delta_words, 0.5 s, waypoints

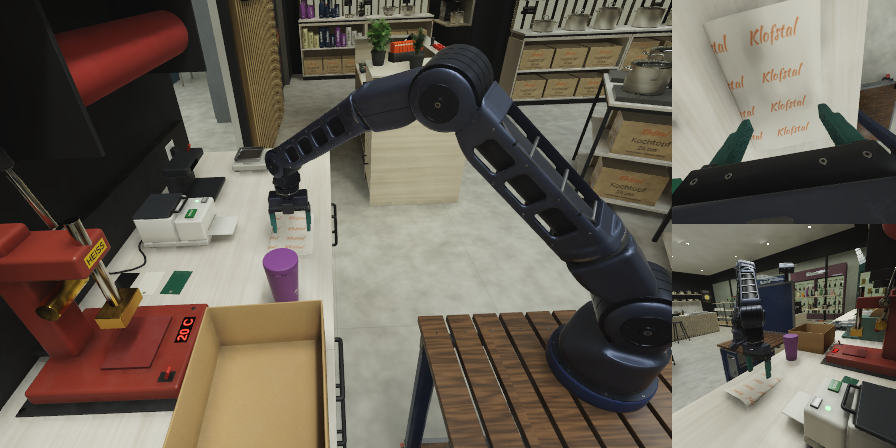R -156 637 895, 0 100 0, 100 0 5, 91. Camera 1586, -2 57 82, 100 3 0

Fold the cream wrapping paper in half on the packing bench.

R right 3 down 35 near 2 cw 3
